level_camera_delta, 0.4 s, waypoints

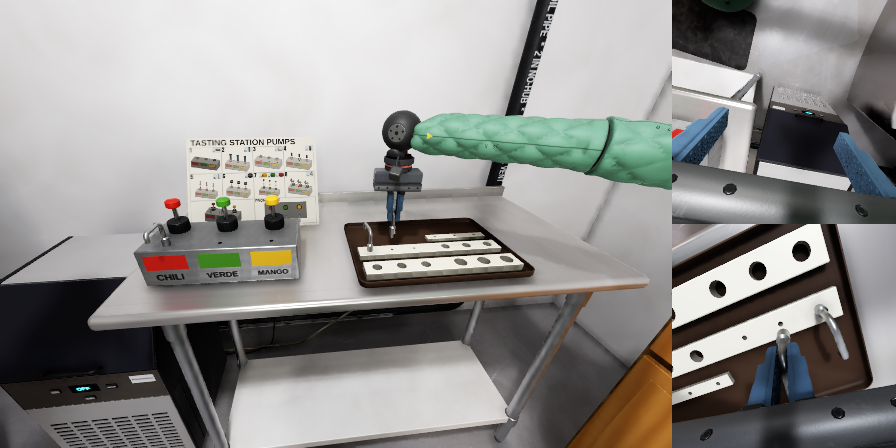R 150 295 615, 1 100 -4, -100 1 5, 9. L -555 143 278, 0 100 0, -99 0 -10, 110. Base. Head -6 27. Camera 1343, 0 46 89, 100 0 0

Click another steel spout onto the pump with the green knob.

R459455490501551499491 L500500501 B500500500 E501500
